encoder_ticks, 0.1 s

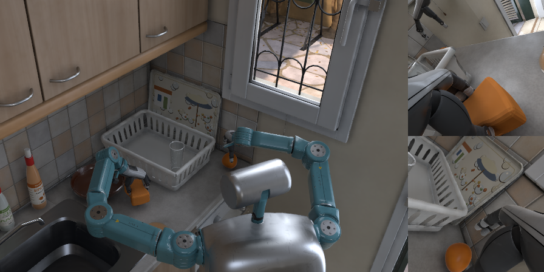R joints 127 17 -96 86 -115 76 -106, 653 -42 1043, 21 0 -98, 98 -1 21, 94, tips 15 -7 124, 22 102 126, 4 101 125. L joints 113 65 -87 78 124 -83 -61, 543 363 958, 0 0 -100, -25 97 0, 40, tips 15 -19 124, 21 -73 125, 4 -74 125. Torso joints 180. Camera -846 409 2208, 80 -18 -57, -19 -98 4
3498,2245,955,3030,743,2913,840,94,15,-7,124,22,102,126,4,101,125,3332,2791,1053,2938,3459,1105,1353,40,15,-19,124,21,-73,125,4,-74,125,180

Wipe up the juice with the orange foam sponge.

3498,2245,955,3030,743,2913,840,93,15,-7,124,22,101,126,5,101,125,3333,2792,1053,2943,3459,1107,1356,26,15,-21,124,21,-71,125,4,-71,125,180
